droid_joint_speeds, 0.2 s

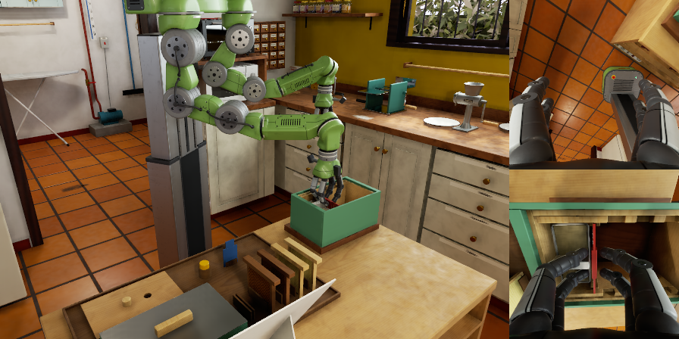R joints -13 -7 68 31 38 -111 -11, 528 -90 137, 2 4 -100, 51 86 4, 16, tips 18 -16 147, 18 16 146, -18 16 146, -18 -17 146. L joints 27 -38 93 58 59 -146 122, 395 355 256, 0 0 -100, 0 -100 0, 126, tips 18 74 147, 18 -74 147, -18 -74 147, -18 74 147. Torso joints 841. Base. Camera 787 -1255 725, -38 85 -38, 92 40 -1

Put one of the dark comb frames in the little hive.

[0.00, -0.05, 0.18, -0.01, 0.09, -0.18, 0.10, 0.80, 0.000, -0.027, 0.001, 0.000, 0.022, 0.001, 0.000, 0.024, 0.000, 0.000, -0.019, 0.000, 0.00, 0.00, 0.00, 0.00, 0.00, 0.00, 0.00, 0.00, 0.000, 0.000, 0.000, 0.000, 0.000, 0.000, 0.000, 0.000, 0.000, 0.000, 0.000, 0.000, 0.000, 0.000, 0.000, 0.00]
